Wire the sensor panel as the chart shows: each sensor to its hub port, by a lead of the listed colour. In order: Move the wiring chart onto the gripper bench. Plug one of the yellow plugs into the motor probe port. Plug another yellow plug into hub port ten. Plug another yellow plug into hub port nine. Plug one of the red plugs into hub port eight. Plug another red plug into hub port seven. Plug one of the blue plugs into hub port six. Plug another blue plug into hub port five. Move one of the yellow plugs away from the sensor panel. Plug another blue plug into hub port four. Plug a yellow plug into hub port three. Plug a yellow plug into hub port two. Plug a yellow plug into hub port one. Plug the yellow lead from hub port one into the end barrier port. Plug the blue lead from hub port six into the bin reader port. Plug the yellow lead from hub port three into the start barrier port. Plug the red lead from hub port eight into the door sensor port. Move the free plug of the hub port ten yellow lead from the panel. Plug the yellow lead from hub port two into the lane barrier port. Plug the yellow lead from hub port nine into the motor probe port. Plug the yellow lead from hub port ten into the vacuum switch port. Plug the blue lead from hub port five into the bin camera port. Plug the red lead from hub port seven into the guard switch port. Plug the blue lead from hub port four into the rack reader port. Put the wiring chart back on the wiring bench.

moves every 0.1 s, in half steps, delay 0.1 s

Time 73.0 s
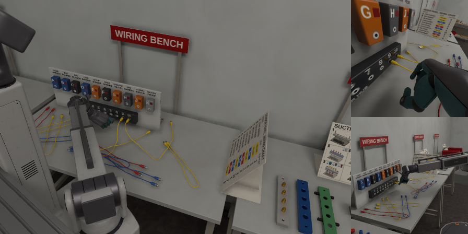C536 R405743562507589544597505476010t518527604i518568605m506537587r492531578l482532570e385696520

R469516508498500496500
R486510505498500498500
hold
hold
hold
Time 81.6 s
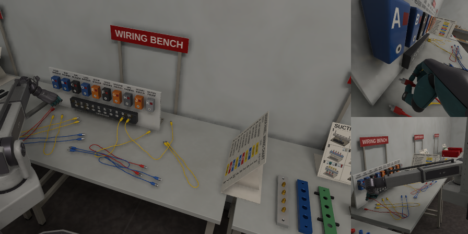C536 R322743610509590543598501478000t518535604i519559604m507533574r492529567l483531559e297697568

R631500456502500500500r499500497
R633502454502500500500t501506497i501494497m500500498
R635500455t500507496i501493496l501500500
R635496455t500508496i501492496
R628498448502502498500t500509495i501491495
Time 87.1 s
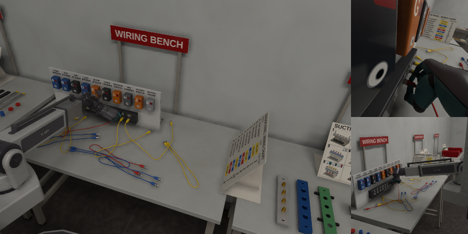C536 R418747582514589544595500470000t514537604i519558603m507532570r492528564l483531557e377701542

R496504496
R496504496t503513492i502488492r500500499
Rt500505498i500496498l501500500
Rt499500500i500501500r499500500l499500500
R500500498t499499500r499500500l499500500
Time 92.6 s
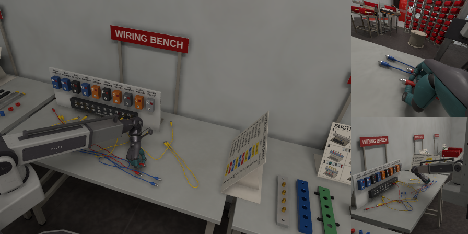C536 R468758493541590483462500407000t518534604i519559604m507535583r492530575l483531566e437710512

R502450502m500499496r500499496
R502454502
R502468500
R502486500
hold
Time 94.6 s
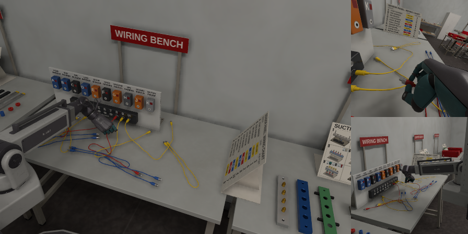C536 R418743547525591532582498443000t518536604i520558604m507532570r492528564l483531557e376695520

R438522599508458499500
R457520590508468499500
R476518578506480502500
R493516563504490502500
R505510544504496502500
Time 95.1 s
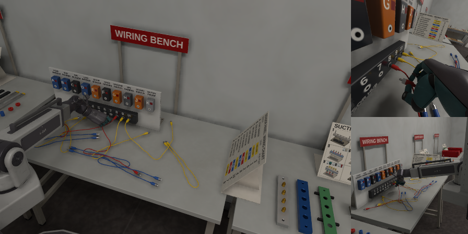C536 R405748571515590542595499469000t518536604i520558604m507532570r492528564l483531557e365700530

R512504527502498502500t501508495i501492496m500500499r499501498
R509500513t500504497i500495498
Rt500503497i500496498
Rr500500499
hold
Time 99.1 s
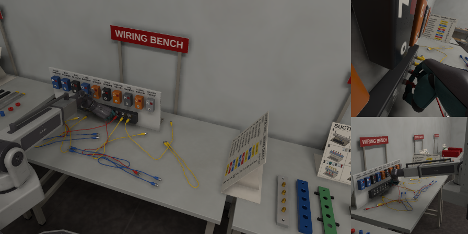C536 R409747585514589543595500470000t518536605i520557603m507532569r492529564l483531556e369700544

Rt499500500i500501500r500500499
Rt499499500r500500499
Rt499498500i500501500r499500500
R500502498r499500500
R500500494t500496500i500502500r500501500
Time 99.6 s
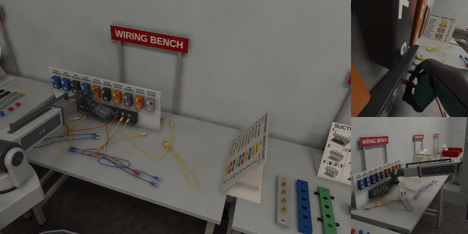C536 R408747585514589543595500470000t517535605i519559604m507532569r492529564l483531556e369700544

R495492486t500494500i499507501m500501505r500500503l500499504
R492482475t501493499i499510501m500501511r500499505l500500505
R491472463i499507501m499502512r499501509l500500506
R493468456500504500500t501498499m499502511l500500506
R502466450500514502500i499500500m500503507l500501508
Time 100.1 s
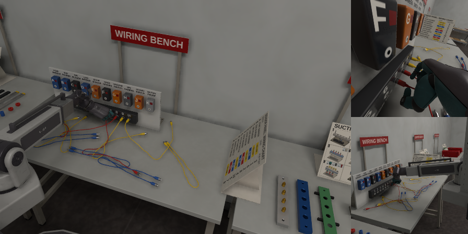C536 R406743578514589543595500470009t517527604i518569605m506534580r492529571l483531562e367697539

R520468446500528502500m500501503r500502504l500502507
R548478446502550504500m500501502r500501503
R570488450502568504500m500501502r500501502l500501502
R581490454500578504500r500500501l500500502
R583488455498582502500
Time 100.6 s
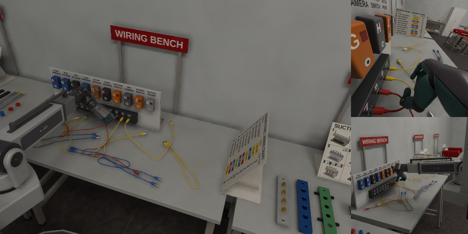C536 R417736564528589536575503434010t518527604i517569605m506536586r491531577l482532569e372691536

R581490460498580502500
R576494466496574500500
R564496471494564500500
R552498478494552498500
R539500483496536498500
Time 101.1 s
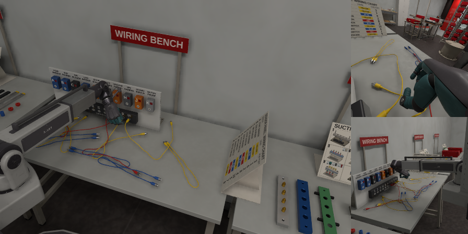C536 R436734553543590510520502402010t518527604i517569605m507536587r491531578l482532570e394689551

R525500490496522500500
R514498495498512500500
hold
hold
hold
B499502500
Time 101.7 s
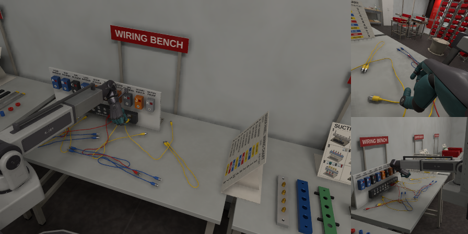C536 R440734551544590502505500400010t518527604i517569605m507536587r491531578l482532570e403689555

B495508500
R500500500 B490516501
B484524501
B480530501
B476536501
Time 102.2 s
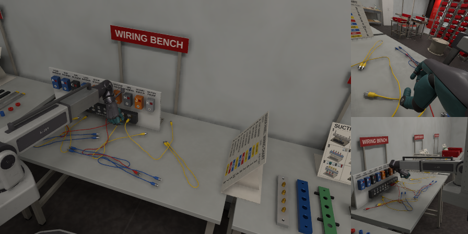C536 R433734552544590502505500400010t518527604i517569605m507536587r491531578l482532570e395689556

B474540501
B472543502
B471544502
B471544501
B473542501
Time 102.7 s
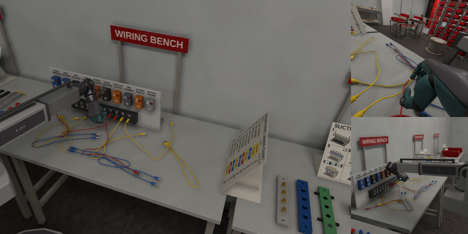C536 R406734554544590503506500400010t518527604i517569605m507536587r491531578l482532570e369689557

B476537502
B479531501
B483525501
B489517501
B495509500
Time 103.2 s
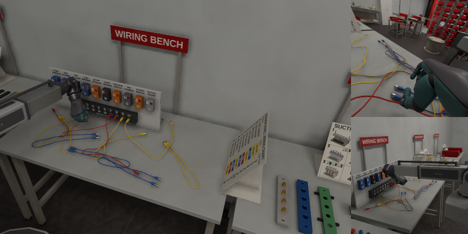C536 R383734555544590503506500400010t518527604i517569605m507536587r491531578l482532570e346689558

hold
R504502500
hold
hold
hold
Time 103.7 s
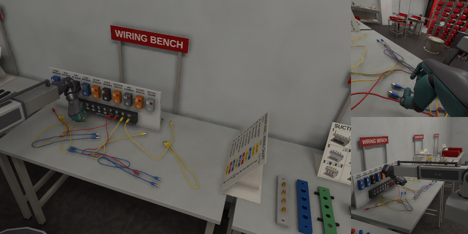C536 R381734555544590503506500400010t518527604i517569605m507536587r491531578l482532570e344689558

hold
R502516500
R500532502
R500546502500502500500
R502552502
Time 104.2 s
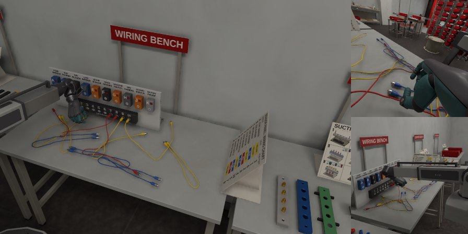C536 R381737555544590503506500400010t518527604i517569605m507536587r491531578l482532570e343692559

R502548500
R500534500
R500516500
hold
R502500500
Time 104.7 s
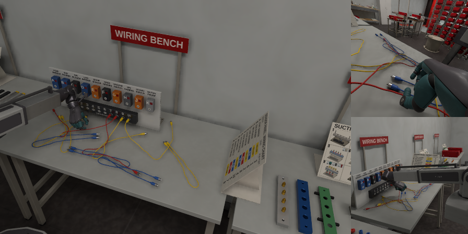C536 R381747555545590502505500400010t518527604i517569605m507536587r491531578l482532570e344701559

hold
R504502500t500502500i500499500
R516510497500498500500
R528518494500496500500t500504499i501496499m500499497r500499497l501500498
R541528491500494502500t500499500i500499500m499500500r500500499l500500501
R551536490500494500500t500501499i500498499m500500499r500500499l501500500
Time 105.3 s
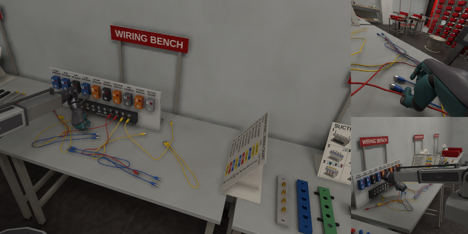C536 R384750555544590503507500400007t518530603i518567605m507536585r491531577l482532569e346702559

R543536491500496500500t500499501i500500501m500501502r500501501l500501502
R528530494500496500500t500501500i500498500m500500501
R512526497t500500501i500500501
R504522500t500499500i500501500
R500516502
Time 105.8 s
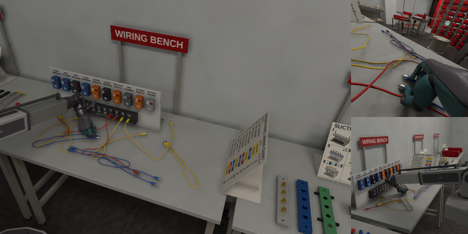C536 R392759553544590504511500401006t518529604i518566605m506536587r491532579l482533570e353710557

R500512506
R501512508t499498500i499502500
R501512508t499498500
R500510506
R500510504
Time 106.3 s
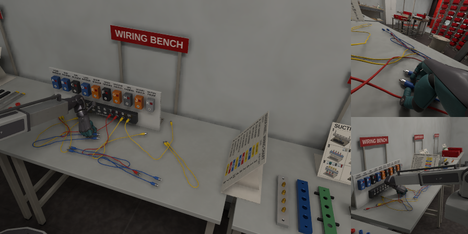C536 R392762555544590504511500401010t518527604i518567604m506536587r491532579l482533570e353713558

R502510504
R502510502t500501500i500500501
R502510500t500505500i500497501
Ri500497501
Ri500497501
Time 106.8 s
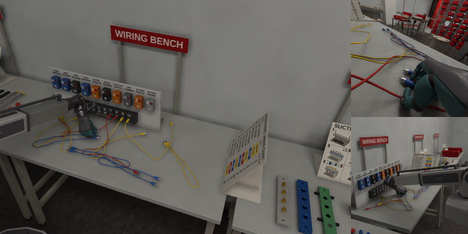C536 R392762556544590504511499401006t518528604i518564603m506536586r491532579l482533570e352714560

Rt499504500i500496500
hold
Rt499504500i501496500
Rt498504500i500496499
Rt498502500i500500501
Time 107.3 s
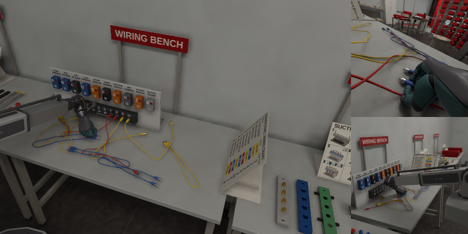C536 R392763556544590505511500401000t519532604i519559604m506536586r491532579l482533570e352714559

Rt498503499i500497499m500500499r500499498l500500499
Rt499505498i501495497m500498496r500499496l501499496
hold
Ri501494497m500498496r500499496l502499496
R502502498t499504498m500498496r500499496l502500496
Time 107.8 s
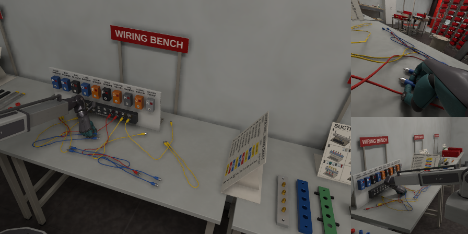C536 R392763556544590505511500401000t519535604i519558604m506534583r492531575l482532567e352714559

R502500496m500498496r500499496l501500496
R502494496m500499496r500499496l501499496
R502486498t498504498m501499496r500499496l500499496
R502474498m501499496r500499496l500500496
R504466498t499502499i501495498r500499496l500500498
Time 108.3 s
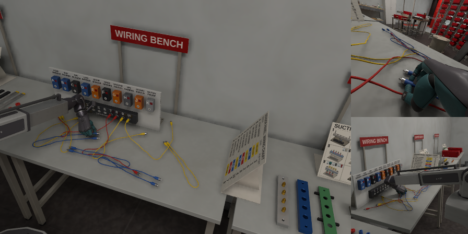C536 R392760555544590505511500401000t519535604i519559604m507532577r492529570l483531560e352712559

R502456500m500501498r500500497l500500501
R500446502m499502500r500501499l500500503
R500448500m499502502r500501501l500500504
R502456498
R502476498
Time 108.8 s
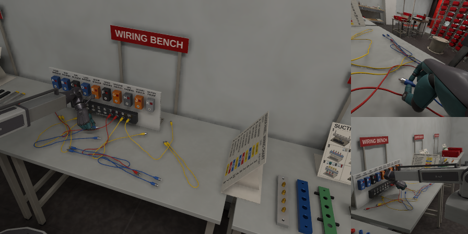C536 R391748555544590505511500401000t518535605i519559605m507533576r492530569l483531561e352702558

R502492500
hold
hold
R502502502
R503516512
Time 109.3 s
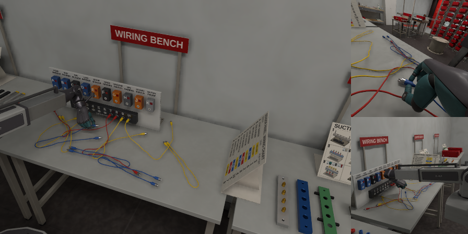C536 R392746555544590505511500401000t518535605i519559605m506534577r492530570l483531562e352699558

R502532522
R501546518
R501554508
R500552502
R500544500
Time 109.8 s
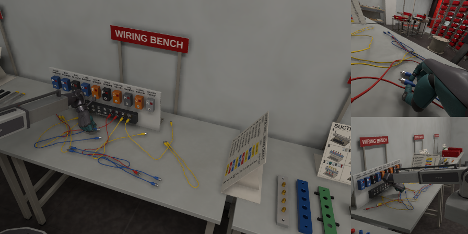C536 R392756558544590504511500401000t518535605i519559605m506534577r492530570l483531562e352707562

R502530500
R502518500i501495497m500500501r499500500l501501502
R502512498t499501499i500497498m500501503r500500502
Ri500500499r500500505l500501504
R502508498t498497501i499505500m500501503r500500505l499501505
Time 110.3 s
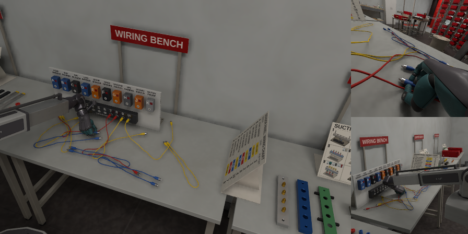C536 R392762559544590505511500401000t519535604i519559605m506534579r492530571l483531563e352713562

R502510498t498495500i499506500m500501503r500500504
Rt498494501i499506500m500501503r499501504l500501505
R502508500t498501502i500499500m500502506
Rt498503502i501496500
Ri500496500r500501500
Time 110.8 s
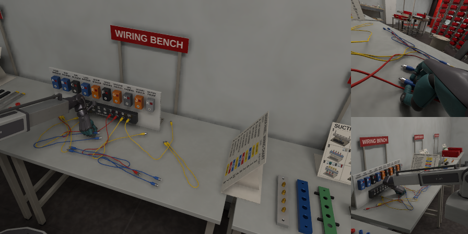C536 R391762558544590505511500401001t520533603i518564604m507536584r491531578l482532570e352714562

Rt498497501i501496499l500500501
Rt498499501i500499500
Rt498502500i501497499m500499498r500499497l500500499
Rt498504500i500496498m500498496r500499496l501499496
Rt498504500m500498496r500499496l502499496
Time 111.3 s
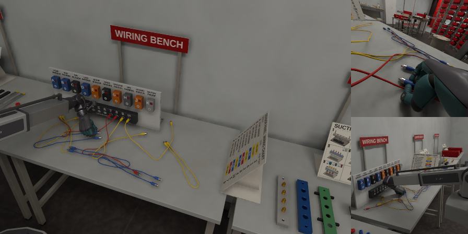C536 R391763558544590505511500401000t520534602i519560604m507536586r491531578l482532569e352714562

Rt498504500i501495498m500498496r500499496l502500496
R502506498m500498496r500499496l502500496
R502504498m500499496r500499496l501499496
R502498498t498504499m500499496r500499496l501499496
R502490498m500499496r500499496l500499496
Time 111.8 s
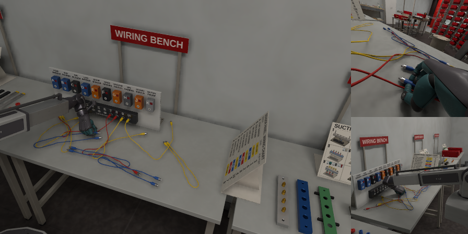C536 R391762559544590505511500401000t520535603i519559604m507533579r491530572l484531562e352714562

R502480498t498505498i500495497m500499496r500499496
R502468498m500499496r500499496l500500498
R502456498m500499496r500499496l500501498
R502448500
R502452500m500500497r500500496
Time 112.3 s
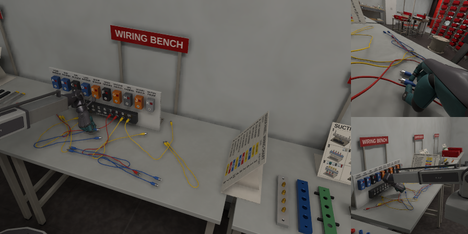C536 R391754558544590505511500401000t518536604i519559604m507532573r492528567l483531558e352708561

R502458500
R502476500
hold
hold
hold
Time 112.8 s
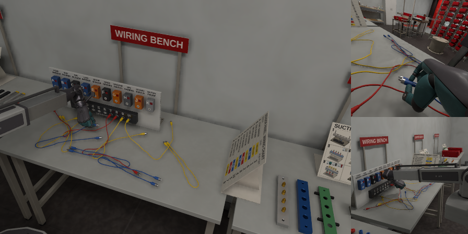C536 R391747558544590505511500401000t517536604i519559604m507532571r492528565l483531557e352700561

hold
R500494504502492500500t500506497i501494497r500501498
R500490506502480502500t501509495i502490495l501500501
R501486508502464504500t501511494i502490494
R501484512502450504500i502490494m500500499
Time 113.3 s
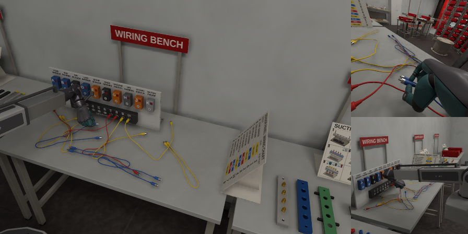C536 R391746559542590510521501402000t517536604i519558604m507532571r492529565l483531557e351699560

R499484516504434502500
R500488520504424502500t502512493
R504496522502422500500
R508504527502422496500
R513512533502426494500
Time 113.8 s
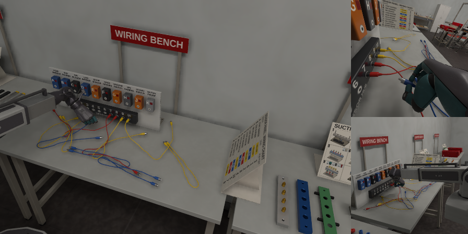C536 R391743566526590534575503434000t518536604i519558603m507532570r492529565l483531557e344695545

R519516537502436494500
R523518540504456496500
R523516542504476496500
R519512537502490498500
R512508527
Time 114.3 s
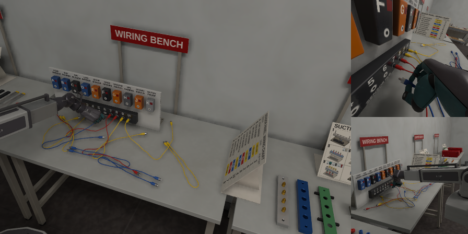C536 R395747576514589543595500470000t518536605i519558603m507532570r492529565l483531557e348700538

R507504513
hold
hold
R502500502
R505502512
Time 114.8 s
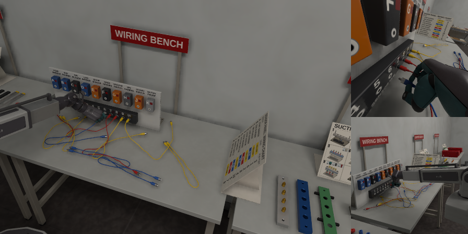C536 R396748579514589543595500470000t518536605i519558603m507532570r492529565l483531557e349701541

R506504520
R508506523
R508504523
R507502517
R507500510t501512492i502491496r500500498
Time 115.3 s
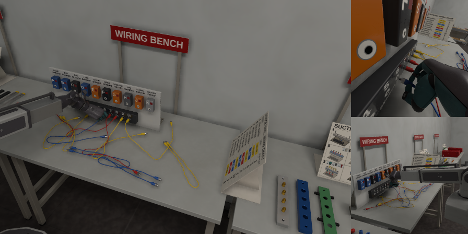C536 R397749584514589543595500470000t518536605i519558603m507532570r492529565l483531557e351702546

R505500508
R505498508
R503496508
R501496508
R501498508500498500500
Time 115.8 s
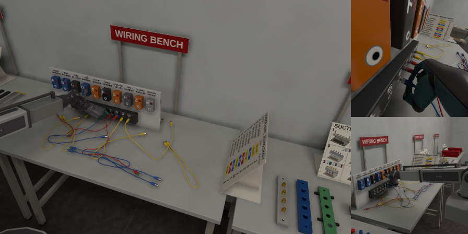C536 R398748586514589543595500470000t517537604i521558604m507532570r492529565l483531557e351701548

hold
hold
hold
hold
hold
